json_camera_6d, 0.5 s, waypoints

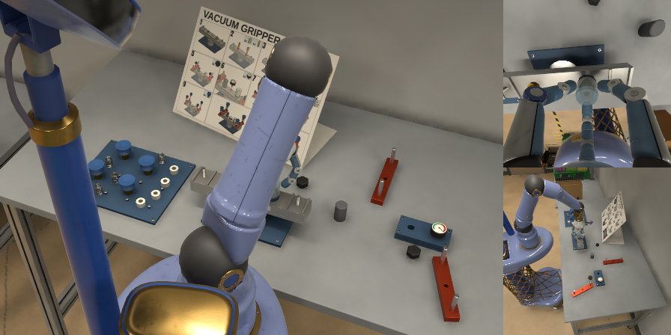R 46 32 1443, -1 73 68, 54 58 -61, 38, tips 0 -27 146, 23 13 147, -23 13 147. Base. Camera 1145, 1 -73 -68
{"arm": {"position": [0.046, 0.032, 1.443], "rotation": [0.839, -0.364, 0.403, 0.543, 0.577, -0.609], "gripper": 0.038, "thumb": [0.000, -0.027, 0.146], "index": [0.023, 0.013, 0.147], "middle": [-0.023, 0.013, 0.147]}, "base": [0.000, 0.000, 0.000]}

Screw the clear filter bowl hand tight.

{"arm": {"position": [0.046, 0.033, 1.443], "rotation": [0.473, -0.598, 0.647, 0.881, 0.329, -0.340], "gripper": 0.037, "thumb": [0.000, -0.027, 0.146], "index": [0.023, 0.013, 0.147], "middle": [-0.023, 0.013, 0.147]}, "base": [0.000, 0.000, 0.000]}
